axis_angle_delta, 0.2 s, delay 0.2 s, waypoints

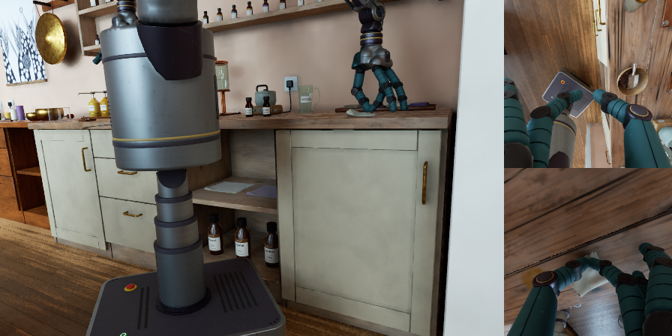R 805 59 938, -1 0 -100, 39 -92 0, 0, tips 0 -11 231, 37 125 232, 0 9 234, -37 124 233. L -119 602 1176, 0 1 -100, 79 61 0, 22, tips 0 27 232, 37 -160 210, 0 -24 234, -37 -164 207. Camera -14 -1203 992, 24 95 -20, 97 -25 -5

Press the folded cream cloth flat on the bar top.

right position: 0.0 0.0 0.8; rotation: -0.34 -0.15 0.93 0.8; thumb: 0.0 2.7 -1.3; index: 0.0 0.0 0.0; middle: 0.0 -4.1 -2.4; ring: 0.0 0.1 0.0
left position: -0.1 0.0 0.0; rotation: 0.52 0.63 0.58 0.9; gripper: 2.1; thumb: 0.0 0.1 0.0; index: 0.0 -0.5 -0.5; middle: 0.0 0.1 0.0; ring: 0.0 0.0 0.0
